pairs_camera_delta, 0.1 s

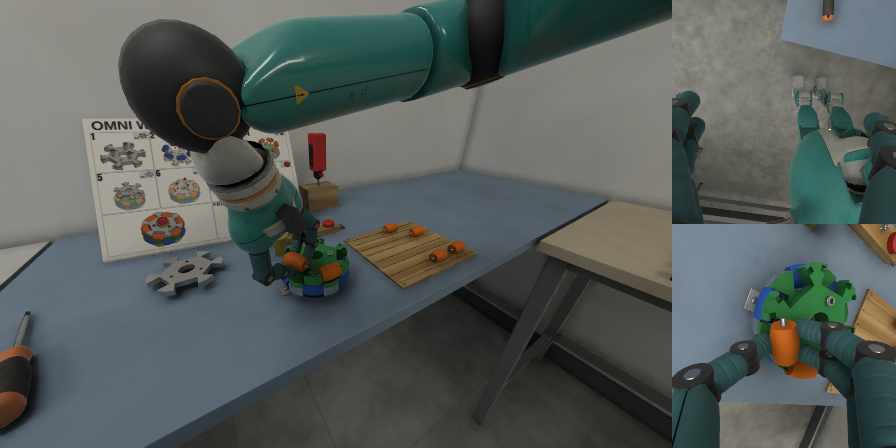R -62 53 333, 13 58 80, 48 -74 47, 17, tips 0 -17 145, 12 17 146, -12 17 146. L -346 -142 -126, 0 90 43, 77 -28 58, 126, tips 0 75 145, 12 -74 147, -12 -74 147. Base. Head -40 26. Camera 269, 0 -90 -43

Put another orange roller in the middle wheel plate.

R: position x=+0 y=+5 z=+3 rotation rx=-0.3 ry=+0.5 rz=+0.0 grip=-15 thumb thumb_x=+0 thumb_y=+10 thumb_z=-4 index index_x=+0 index_y=-7 index_z=-2 middle middle_x=+0 middle_y=-7 middle_z=-2 | L: position x=+0 y=+0 z=+0 | base forward=+0 left=+0 turn_left=+0.0
